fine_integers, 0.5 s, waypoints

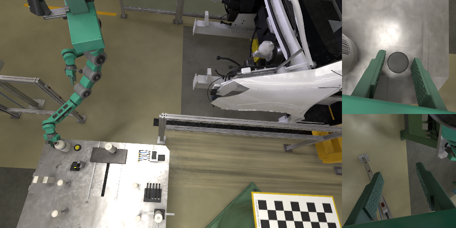R 266 220 264, 27 38 -89, 21 88 44, 58. L 583 634 8, 29 47 -83, 85 -52 0, 46. Base. Camera -165 1204 1562, -19 -33 -92, -94 32 8
26567,21998,26446,3864,28222,6203,5797,58293,63416,841,-24068,-13546,-7304,4593,0,0,0

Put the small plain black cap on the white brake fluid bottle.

26559,21979,26469,3863,28223,6203,5797,58249,63384,855,-24069,-13547,-7314,2092,3,-1,0
